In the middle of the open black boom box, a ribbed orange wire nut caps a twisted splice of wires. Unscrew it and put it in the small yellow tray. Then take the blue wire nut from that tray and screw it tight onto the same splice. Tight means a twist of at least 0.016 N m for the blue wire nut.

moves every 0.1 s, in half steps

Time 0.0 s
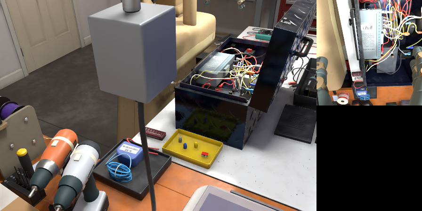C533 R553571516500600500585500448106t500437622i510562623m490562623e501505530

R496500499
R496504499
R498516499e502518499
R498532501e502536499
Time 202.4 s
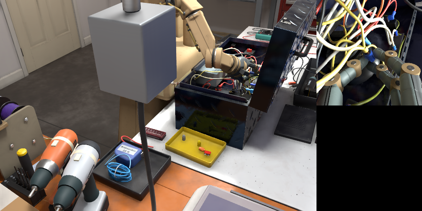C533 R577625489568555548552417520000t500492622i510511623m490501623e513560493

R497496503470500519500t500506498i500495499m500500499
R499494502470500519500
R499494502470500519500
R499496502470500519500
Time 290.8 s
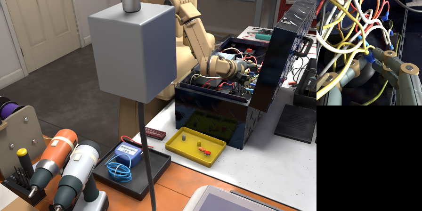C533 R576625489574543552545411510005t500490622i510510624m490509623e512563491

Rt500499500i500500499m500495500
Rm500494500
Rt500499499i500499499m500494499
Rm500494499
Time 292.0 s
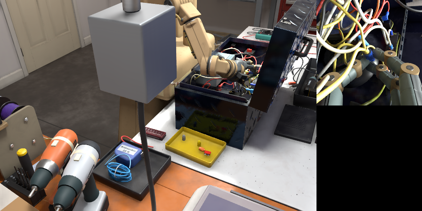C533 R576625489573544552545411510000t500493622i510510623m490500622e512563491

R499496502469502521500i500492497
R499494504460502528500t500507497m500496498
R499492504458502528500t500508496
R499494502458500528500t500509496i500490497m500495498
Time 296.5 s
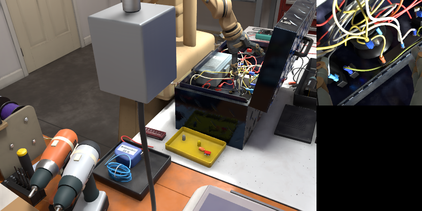C533 R572615489547588508574456551106t500439623i510559623m490559623e510536512

Rt500511500i500488500m500488500
Rt500510500i500488500m500488500
Rt500507499i500488496m500488496
Rt500506499i500488492m500488492
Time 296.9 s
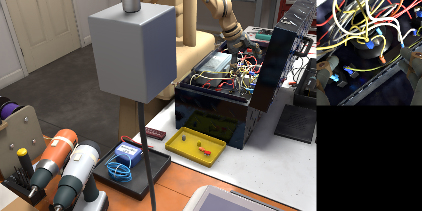C533 R572615489547588508574456551078t500452623i510544623m490544623e510536512

Rt500505498i500488487m500487487
Rt500506495i500489489m500489489
Rt500508493i500490493m500489493
Rt500509490i500489497m500490497
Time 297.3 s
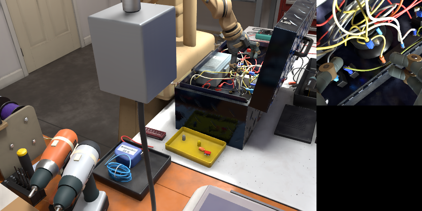C533 R572615489547588508574456551055t500460618i510529610m490529610e510536512

Rt500512490i500490499m500490499
Rt500509493i500495500m500495500
Rt500507496i500495500m500495500
Rt500506499i500495500m500495500
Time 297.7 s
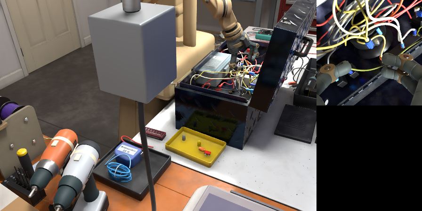C533 R572615489547588508574456551035t500472608i510521609m490521609e510536512

Rt500505500
Rt500508500
Rt500506500m500499500
Rt500505500
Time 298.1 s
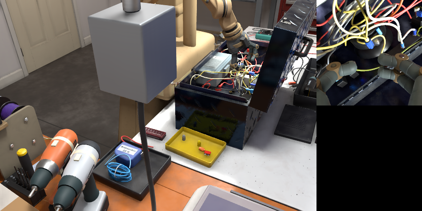C533 R572615489547588508574456551023t500479608i510516609m490517609e510536512

Rt500500499
R498500499502500499500t500501499i500498499m500498499
R499508498512500492500t500501500i500501500m500500499
R501516496525500485500t500502500i500501500m500501500
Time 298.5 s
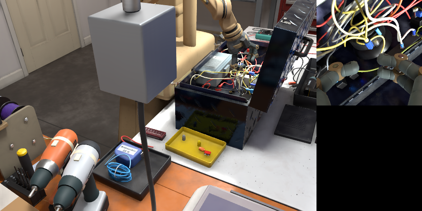C533 R572616489548587510573454551021t500480608i510516609m490516609e510537511

R500520492529500479500i500501500m500501500
R500518492531500477500t500501500
R503518495531500479500
R505518496531500479500
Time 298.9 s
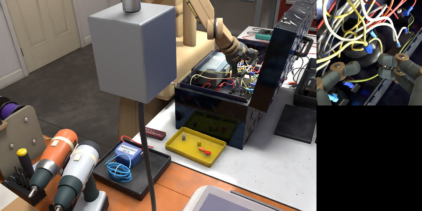C533 R573620488561573531564432536021t500482608i510517609m490517609e511545501

R506518498529500479500
R507518502529498479500
R510518506529498479500
R510518506528500482500
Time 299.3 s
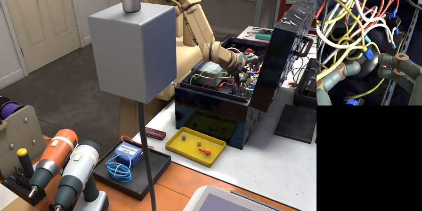C533 R576624489570554546552416519020t500482608i510517609m490517609e512557493

R510514507519500486500
R509510510512500490500
R506506507507500496500
hold
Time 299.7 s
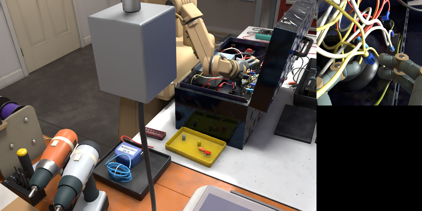C533 R578626490574543552546412509020t500482608i510517609m490517609e513564491

hold
hold
R499500504
R502500506
